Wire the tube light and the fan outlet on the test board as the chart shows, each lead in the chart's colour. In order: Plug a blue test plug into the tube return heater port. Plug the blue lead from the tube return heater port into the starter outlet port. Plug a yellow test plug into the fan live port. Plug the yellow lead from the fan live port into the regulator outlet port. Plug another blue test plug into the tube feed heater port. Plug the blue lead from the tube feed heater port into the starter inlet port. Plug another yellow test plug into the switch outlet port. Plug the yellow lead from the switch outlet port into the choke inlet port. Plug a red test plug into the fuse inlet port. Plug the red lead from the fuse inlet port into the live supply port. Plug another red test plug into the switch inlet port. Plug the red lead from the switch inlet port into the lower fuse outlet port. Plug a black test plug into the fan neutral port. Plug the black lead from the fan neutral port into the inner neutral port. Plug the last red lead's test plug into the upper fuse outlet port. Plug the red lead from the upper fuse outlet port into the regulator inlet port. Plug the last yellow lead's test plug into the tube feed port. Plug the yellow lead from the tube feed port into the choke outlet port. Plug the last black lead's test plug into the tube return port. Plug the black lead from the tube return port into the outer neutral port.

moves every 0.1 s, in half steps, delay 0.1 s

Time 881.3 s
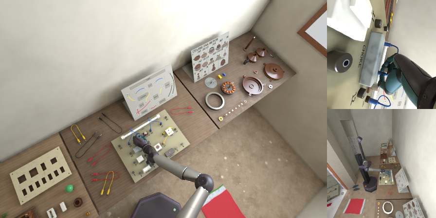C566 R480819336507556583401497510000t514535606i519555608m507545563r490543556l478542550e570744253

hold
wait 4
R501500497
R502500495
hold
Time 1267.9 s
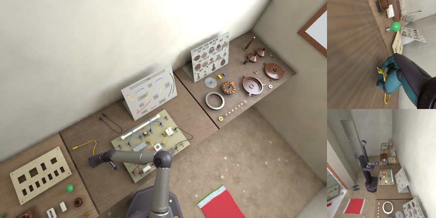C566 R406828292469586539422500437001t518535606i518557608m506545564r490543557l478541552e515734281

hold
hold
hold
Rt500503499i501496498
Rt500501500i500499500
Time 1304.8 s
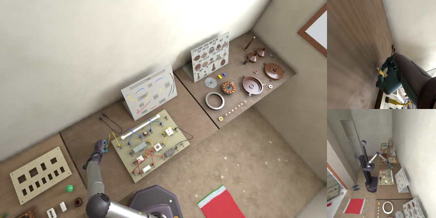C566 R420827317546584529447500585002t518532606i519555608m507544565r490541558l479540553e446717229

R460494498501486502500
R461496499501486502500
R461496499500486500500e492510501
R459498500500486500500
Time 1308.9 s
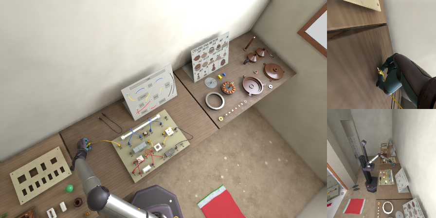C566 R389830320536584540426500567002t518533607i519555608m507545563r490543557l478542551e443727237

Rt500502498i501495497
Rt500501499i500498499
Rt500499500i500501500
Rt500496501i500503500
Rt500494502i499507500m500500501
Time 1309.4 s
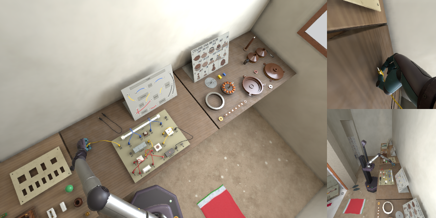C566 R389830320536584540426500567004t518532607i519556608m507545563r490543557l478542551e443727237

Rt499492499i498513499m500499505r500498503l500500503
Rt500491499i499509499m500499506r500497504l501498505
Rt500493499m500500506r500497504l500499503
Rt500502500m499500506r500499505l501498505
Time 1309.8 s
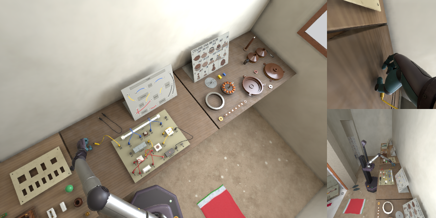C566 R389830320536584540426500567017t517523607i517567607m507544568r490540560l479541555e443727237

R504498498t500505500i500499501m499500505r500500504
Rm500500504
R504494498m500500502r500500502l500500502
R502488499r500500502
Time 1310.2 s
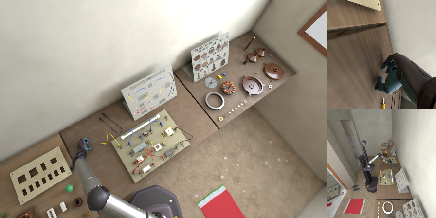C566 R389830320536584540426500567013t517527607i517567608m506544574r490540565l479539559e443727237

R502484499
R502482499
R502486499
hold
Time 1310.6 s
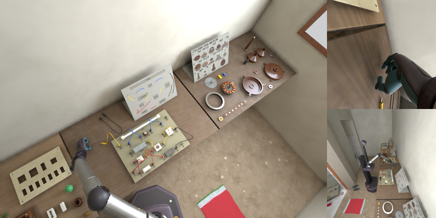C566 R389827320536584540426500567013t517527606i517566608m506544574r490540566l479539560e444726237

hold
hold
hold
hold
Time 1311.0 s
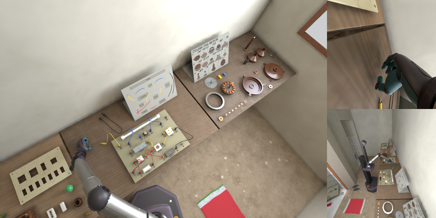C566 R389827320536584540426500567013t517527606i517566608m506544574r490540566l479539560e444726237

hold
hold
hold
hold
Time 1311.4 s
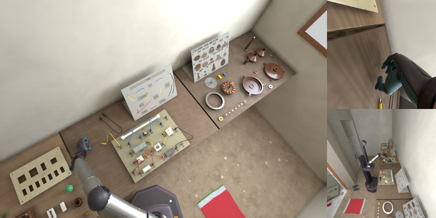C566 R389827320536584540426500567013t517527606i517566608m506544574r490540566l479539560e444726237

hold
hold
hold
hold
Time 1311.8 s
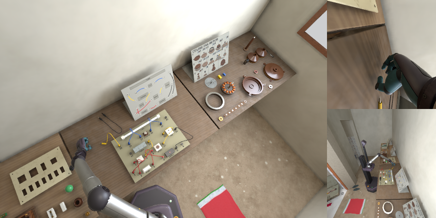C566 R389827320536584540426500567013t517527606i517566608m506544574r490540566l479539560e444726237

hold
hold
hold
hold
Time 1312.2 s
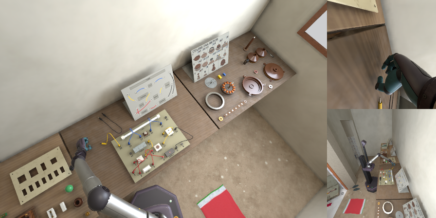C566 R389827320536584540426500567013t517527606i517566608m506544574r490540566l479539560e444726237

hold
hold
hold
hold
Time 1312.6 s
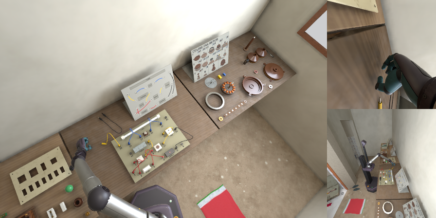C566 R389827320536584540426500567013t517527606i517566608m506544574r490540566l479539560e444726237

hold
hold
hold
hold
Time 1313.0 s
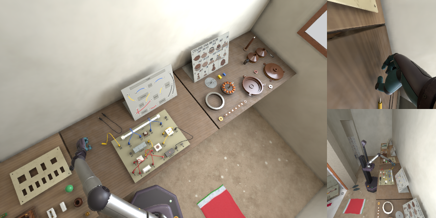C566 R389827320536584540426500567013t517527606i517566608m506544574r490540566l479539560e444726237

hold
hold
hold
hold
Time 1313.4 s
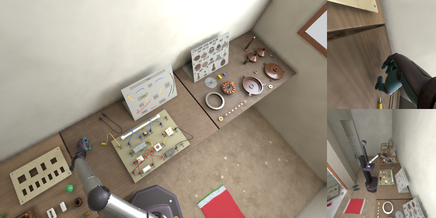C566 R389827320536584540426500567013t517527606i517566608m506544574r490540566l479539560e444726237

hold
hold
hold
hold
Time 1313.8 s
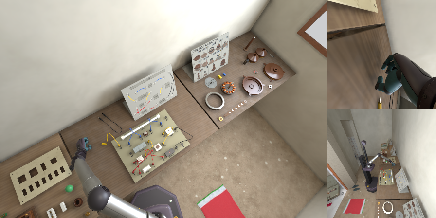C566 R389827320536584540426500567013t517527606i517566608m506544574r490540566l479539560e444726237

hold
hold
hold
hold
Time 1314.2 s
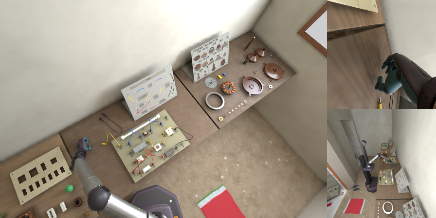C566 R389827320536584540426500567013t517527606i517566608m506544574r490540566l479539560e444726237

hold
hold
hold
hold
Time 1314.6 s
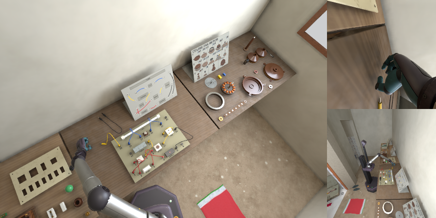C566 R389827320536584540426500567013t517527606i517566608m506544574r490540566l479539560e444726237

hold
hold
hold
hold
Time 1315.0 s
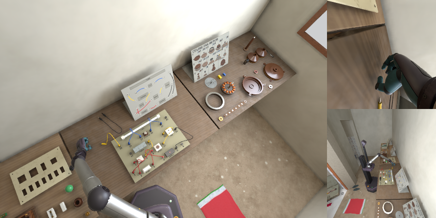C566 R389827320536584540426500567013t517527606i517566608m506544574r490540566l479539560e444726237

hold
hold
hold
hold
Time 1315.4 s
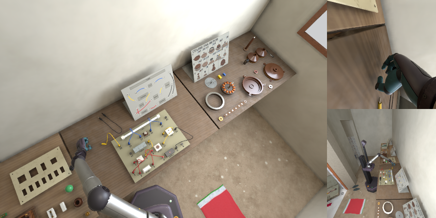C566 R389827320536584540426500567013t517527606i517566608m506544574r490540566l479539560e444726237

hold
hold
hold
hold
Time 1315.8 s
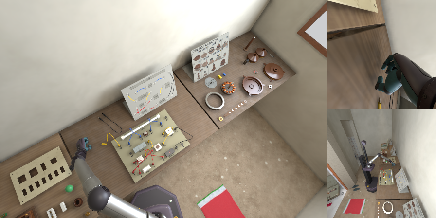C566 R389827320536584540426500567013t517527606i517566608m506544574r490540566l479539560e444726237

hold
hold
hold
hold
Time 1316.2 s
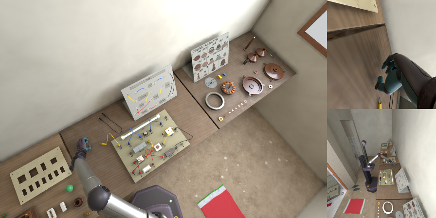C566 R389827320536584540426500567013t517527606i517566608m506544574r490540566l479539560e444726237

hold
hold
hold
hold
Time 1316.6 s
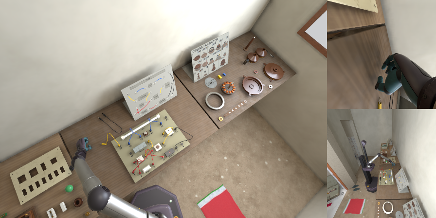C566 R389827320536584540426500567013t517527606i517566608m506544574r490540566l479539560e444726237

hold
hold
hold
hold
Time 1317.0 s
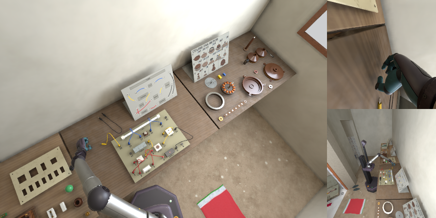C566 R389827320536584540426500567013t517527606i517566608m506544574r490540566l479539560e444726237

hold
hold
hold
hold
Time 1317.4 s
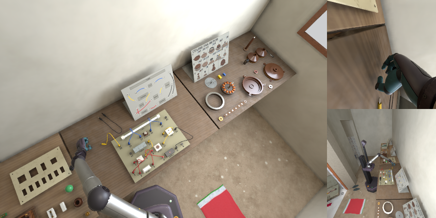C566 R389827320536584540426500567013t517527606i517566608m506544574r490540566l479539560e444726237

hold
hold
hold
hold
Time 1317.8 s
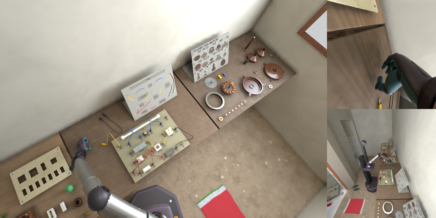C566 R389827320536584540426500567013t517527606i517566608m506544574r490540566l479539560e444726237

hold
hold
hold
hold
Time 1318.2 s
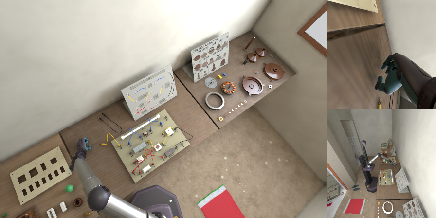C566 R389827320536584540426500567013t517527606i517566608m506544574r490540566l479539560e444726237

R506494499502506499500
R509490501502512499500
R513484501503522497500
R518482501505528496500
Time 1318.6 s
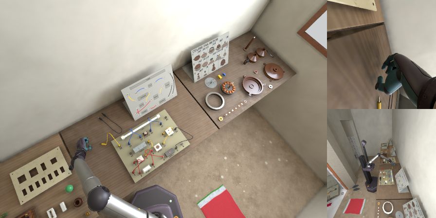C566 R390826320538584539428500570013t517527606i517566608m506544574r490540566l479539560e444726237

R522482499504534494500
R524482501504534494500
R526484500504536494500
R529488501504536494500e486526497
